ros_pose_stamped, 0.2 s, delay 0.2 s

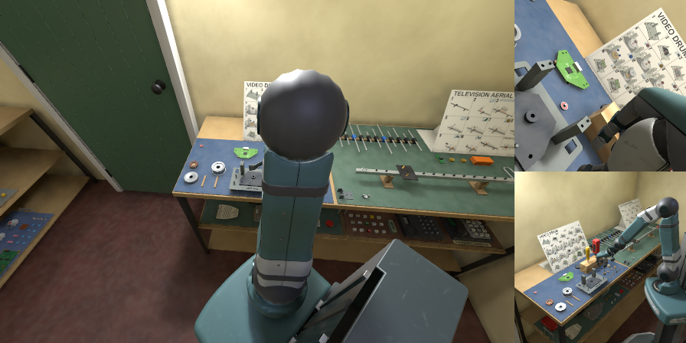R 366 -301 129, -6 -13 -99, 81 -58 3, 10, tips 15 28 125, 16 64 126, 6 43 74. Base. Head -43 49. Camera -3 120 735, 49 -45 -75, -68 -73 0
pose: {position: {x: 0.3658, y: -0.3011, z: 0.1294}, orientation: {x: 0.888, y: 0.455, z: -0.055, w: 0.043}}
gripper: {position: 0.0104}
thumb: {thumb_x: 0.0153, thumb_y: 0.0283, thumb_z: 0.1247}
index: {index_x: 0.0158, index_y: 0.0640, index_z: 0.1257}
middle: {middle_x: 0.0064, middle_y: 0.0434, middle_z: 0.0743}
base: {forward: 0.0000, left: 0.0000, turn_left: 0.000}
head: {pan: -0.748, tilt: 0.847}

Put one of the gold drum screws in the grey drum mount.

pose: {position: {x: 0.3228, y: -0.3207, z: 0.1282}, orientation: {x: 0.896, y: 0.434, z: -0.077, w: 0.050}}
gripper: {position: 0.0018}
thumb: {thumb_x: 0.0154, thumb_y: 0.0323, thumb_z: 0.1230}
index: {index_x: 0.0158, index_y: 0.0598, index_z: 0.1240}
middle: {middle_x: 0.0064, middle_y: 0.0434, middle_z: 0.0733}
base: {forward: 0.0002, left: 0.0000, turn_left: 0.000}
